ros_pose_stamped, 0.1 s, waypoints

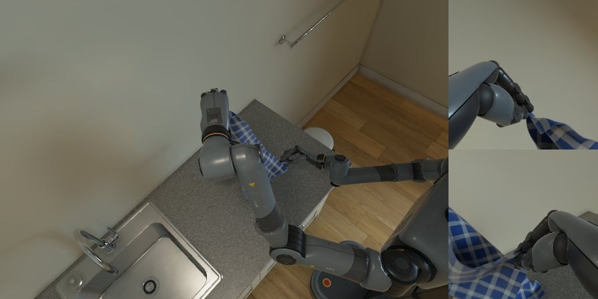R 595 36 1092, 46 84 -30, 89 -43 17, 0, tips 16 40 125, 24 51 125, 6 53 126, -13 47 121. L 674 246 1631, 55 -48 -68, -52 44 -73, 0, tips 13 -42 123, 23 -45 123, 6 -50 126, -13 -47 121. Camera 250 567 2276, 42 -30 -86, -71 -70 -11
right_pose: {position: {x: 0.5947, y: 0.0356, z: 1.0923}, orientation: {x: -0.654, y: -0.470, z: -0.535, w: 0.255}}
right_gripper: {position: 0.0000}
right_thumb: {thumb_x: 0.0158, thumb_y: 0.0396, thumb_z: 0.1251}
right_index: {index_x: 0.0238, index_y: 0.0512, index_z: 0.1252}
right_middle: {middle_x: 0.0056, middle_y: 0.0530, middle_z: 0.1263}
right_ring: {ring_x: -0.0126, ring_y: 0.0472, ring_z: 0.1213}
left_pose: {position: {x: 0.6744, y: 0.2465, z: 1.6310}, orientation: {x: -0.383, y: 0.833, z: -0.364, w: 0.163}}
left_gripper: {position: 0.0000}
left_thumb: {thumb_x: 0.0126, thumb_y: -0.0425, thumb_z: 0.1231}
left_index: {index_x: 0.0233, index_y: -0.0450, index_z: 0.1230}
left_middle: {middle_x: 0.0056, middle_y: -0.0496, middle_z: 0.1257}
left_ring: {ring_x: -0.0126, ring_y: -0.0473, ring_z: 0.1214}

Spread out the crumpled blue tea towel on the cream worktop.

right_pose: {position: {x: 0.6085, y: -0.0072, z: 1.1223}, orientation: {x: -0.667, y: -0.494, z: -0.520, w: 0.198}}
right_gripper: {position: 0.0010}
right_thumb: {thumb_x: 0.0219, thumb_y: 0.0791, thumb_z: 0.1060}
right_index: {index_x: 0.0218, index_y: 0.0300, index_z: 0.1151}
right_middle: {middle_x: 0.0056, middle_y: 0.0397, middle_z: 0.1190}
right_ring: {ring_x: -0.0121, ring_y: 0.0472, ring_z: 0.1213}
left_pose: {position: {x: 0.6888, y: 0.2603, z: 1.6210}, orientation: {x: -0.385, y: 0.832, z: -0.363, w: 0.165}}
left_gripper: {position: 0.0007}
left_thumb: {thumb_x: 0.0216, thumb_y: -0.0755, thumb_z: 0.1059}
left_index: {index_x: 0.0220, index_y: -0.0288, index_z: 0.1146}
left_middle: {middle_x: 0.0056, middle_y: -0.0373, middle_z: 0.1189}
left_ring: {ring_x: -0.0121, ring_y: -0.0473, ring_z: 0.1214}
